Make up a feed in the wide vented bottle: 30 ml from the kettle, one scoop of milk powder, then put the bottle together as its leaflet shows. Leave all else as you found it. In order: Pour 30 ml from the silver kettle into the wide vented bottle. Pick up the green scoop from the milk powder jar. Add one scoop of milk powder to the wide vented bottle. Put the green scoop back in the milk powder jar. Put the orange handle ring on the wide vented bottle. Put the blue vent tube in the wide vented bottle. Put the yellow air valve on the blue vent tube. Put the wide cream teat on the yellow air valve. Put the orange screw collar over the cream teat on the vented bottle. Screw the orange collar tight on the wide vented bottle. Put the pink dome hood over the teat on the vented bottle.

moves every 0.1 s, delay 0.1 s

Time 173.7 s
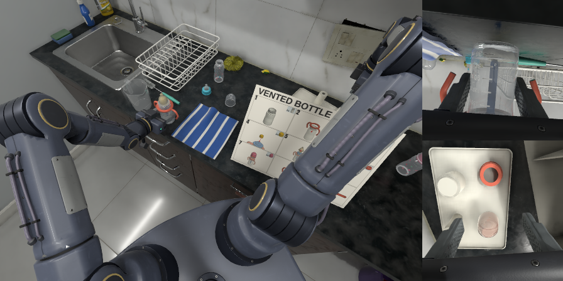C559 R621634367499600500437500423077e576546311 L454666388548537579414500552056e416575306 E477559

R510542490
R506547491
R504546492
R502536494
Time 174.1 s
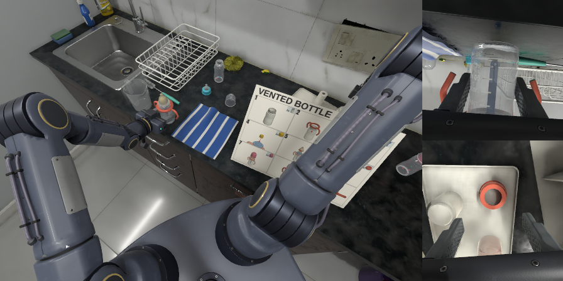C559 R625653363499600500437500423077e581553315 L454666388548537579414500552056e416575306 E477559

R501523496
R500511498
R500503499
hold
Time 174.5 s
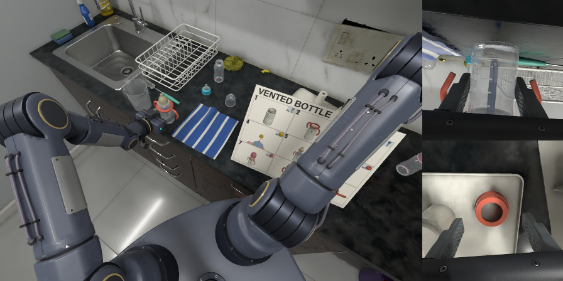C559 R626662362500600500437500423077e583555317 L454666388548537579414500552056e416575306 E477559

hold
hold
hold
R498498499
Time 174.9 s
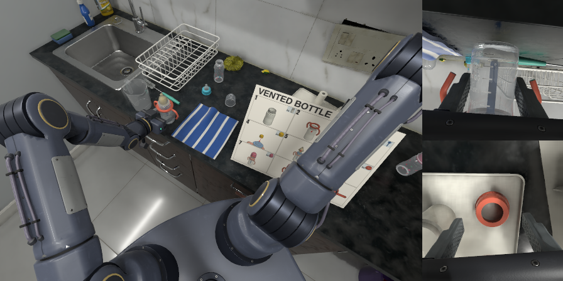C559 R626662362500600500437500423077e583555317 L454666388548537579414500552056e416575306 E477559

hold
hold
hold
hold
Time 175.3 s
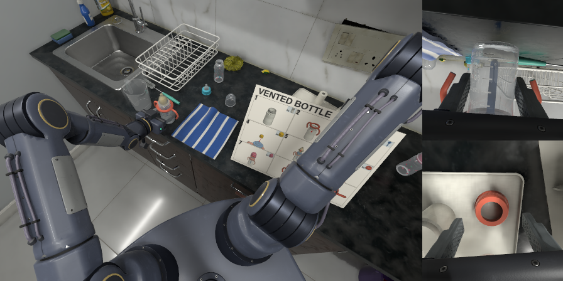C559 R626662362500600500437500423077e582555317 L454666388548537579414500552056e416575306 E477559

hold
hold
hold
hold
